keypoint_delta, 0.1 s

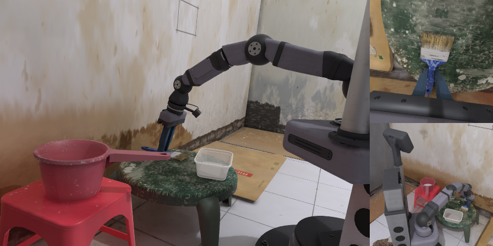R -58 346 1062, -21 97 11, -47 0 -88, 21. Camera 563, 2 21 98, 100 -9 0

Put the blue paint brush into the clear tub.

R505485498489500481509500518
